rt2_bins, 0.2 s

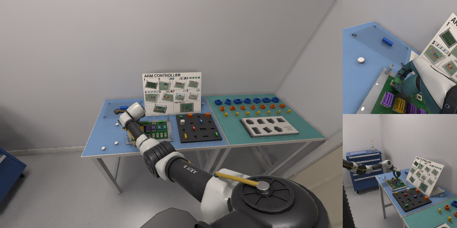R 708 -246 48, 9 6 -99, 86 -50 5, 10, tips 14 34 124, 22 58 125, 5 59 124, -10 43 56, -22 42 51. Base. Head -36 40. Camera 88 -53 687, 58 -45 -68, -59 -81 3

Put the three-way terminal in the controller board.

0 129 128 127 128 128 128 255 128 128 128 128 128 128 128 128 128 128 128 128 128 128 128 128 128 128 128 128
